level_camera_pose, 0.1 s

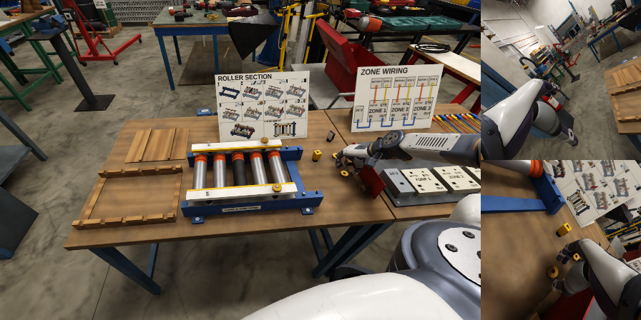R 421 617 539, 7 100 0, -58 4 82, 40, tips 15 20 124, 24 74 125, 6 74 125, -10 41 66, -21 39 60. L -530 170 88, -19 91 38, 41 42 -81, 96, tips 15 12 123, 21 -106 124, 4 -106 125, -13 -107 122, -28 -104 102. Base. Camera 654, 0 72 69, 100 0 0
R605654385507600500442504582040t500500500i500500500m500500500r500500500l500500500 L368542272481591538541542419096t500500500i500500500m500500500r500500500l500500500 B500500500

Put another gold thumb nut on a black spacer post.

R605655384507600500442504582040t500501500
